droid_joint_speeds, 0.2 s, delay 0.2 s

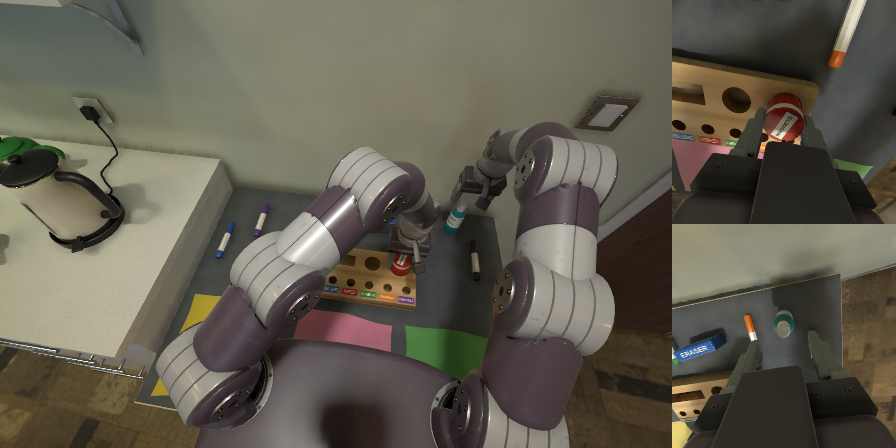R joints 8 47 11 70 2 41 -9, 600 -257 965, 17 0 -98, 1 -100 0, 66. L joints -38 55 6 85 0 35 39, 431 -99 881, 0 0 -100, 1 -100 0, 51. Torso joints 745. Base. Head 10 55. Camera 15 10 1610, 57 10 -82, 17 -99 0

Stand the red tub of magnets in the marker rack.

[0.00, 0.00, 0.00, 0.00, 0.00, 0.00, 0.00, 0.30, 0.00, 0.06, 0.02, -0.03, 0.00, -0.05, 0.00, 0.56, 0.000, 0.000, 0.000, 0.00, 0.00, 0.00]
